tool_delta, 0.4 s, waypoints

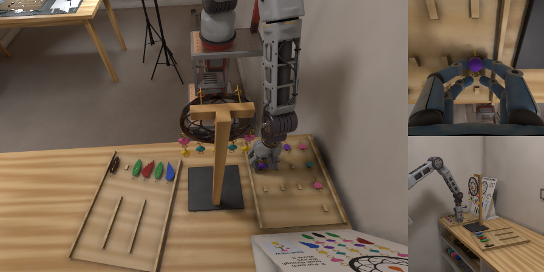R 205 714 355, 0 100 0, -100 0 -6, 22, tips 18 -20 147, 18 18 147, -18 14 145, -18 -13 145. Base. Camera 1551, -2 83 56, 100 2 0

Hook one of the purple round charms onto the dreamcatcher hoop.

R490512459503518496486t500503499i500497499m500503501r500496501 B500500500
